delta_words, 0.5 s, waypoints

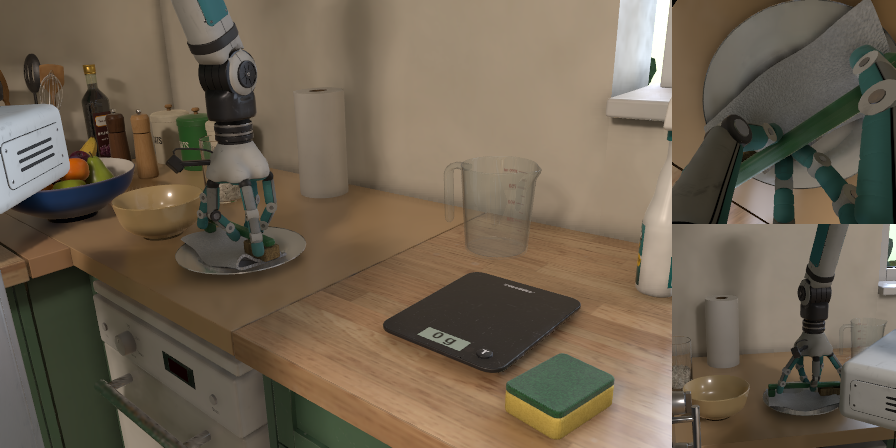R -169 331 954, -1 100 0, 78 1 63, 15, tips 0 -16 146, 89 -29 145, 9 12 146, -9 13 146, -90 -29 145. Camera 390, -2 32 95, 100 5 0

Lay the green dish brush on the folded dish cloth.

R left 1 down 1 tipaway 0 open 3t500499500i500500500m501502500r499502501l500500500
